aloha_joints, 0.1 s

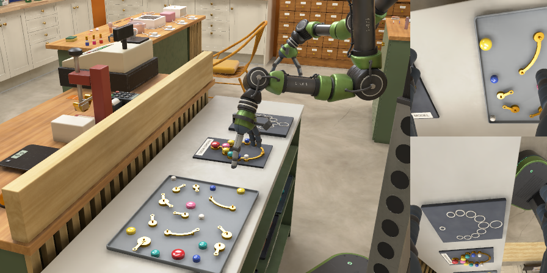R joints 9 39 43 40 -63 131, 700 -230 992, -14 22 -97, -84 -54 0, 126, tips 0 -75 146, 12 74 147, -12 74 147. L joints 54 -18 116 -29 -77 -123, 222 479 974, 3 -8 -100, -32 94 -9, 126, tips 0 75 145, 12 -74 147, -12 -74 147. Torso joints 824. Base. Camera -712 1380 1608, 72 -57 -41, -62 -79 0
[0.935, -0.320, 2.017, -0.501, -1.348, -2.148, 1.00, 0.000, 0.075, 0.145, 0.012, -0.074, 0.147, -0.012, -0.074, 0.147, 0.161, 0.678, 0.745, 0.703, -1.105, 2.279, 1.00, 0.000, -0.075, 0.146, 0.012, 0.074, 0.147, -0.012, 0.074, 0.147, 0.824, 0.000, 0.000, 0.000]

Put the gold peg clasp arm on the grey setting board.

[1.113, -0.264, 1.992, -0.502, -1.295, -2.250, 1.00, 0.000, 0.075, 0.145, 0.012, -0.074, 0.147, -0.012, -0.074, 0.147, 0.161, 0.678, 0.746, 0.703, -1.105, 2.280, 1.00, 0.000, -0.075, 0.146, 0.012, 0.074, 0.147, -0.012, 0.074, 0.147, 0.824, 0.000, 0.000, 0.000]
